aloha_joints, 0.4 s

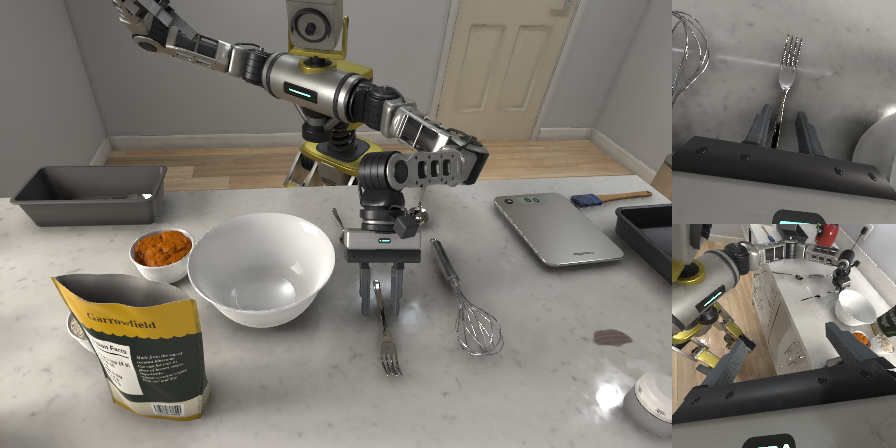R joints 113 45 -64 81 -30 93 -69, 367 -115 285, -21 81 -55, 76 49 43, 110. L joints 91 68 -73 79 -118 85 47, 542 537 23, 43 35 -83, 64 -77 0, 34. Torso joints 259. Camera 946 729 526, -64 -45 -62, -60 80 5
[1.592, 1.190, -1.279, 1.371, -2.065, 1.478, 0.813, 0.31, 1.974, 0.782, -1.119, 1.418, -0.532, 1.626, -1.212, 1.00, 0.259]

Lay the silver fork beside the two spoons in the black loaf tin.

[1.580, 1.188, -1.282, 1.368, -2.070, 1.464, 0.819, 0.31, 1.974, 0.781, -1.119, 1.418, -0.531, 1.627, -1.212, 1.00, 0.259]
